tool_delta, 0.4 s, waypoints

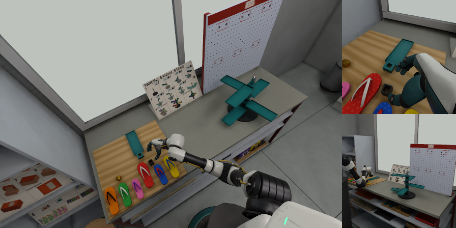R -225 922 410, -45 82 -35, -61 0 79, 54, tips 15 12 124, 23 81 126, 6 81 125, -10 40 66, -21 39 59. Base. Camera 1025, -10 79 60, 99 12 0

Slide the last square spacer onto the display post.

R501497515498501501499t500500500i500500500m500501499r500500500l500500500 B500500500
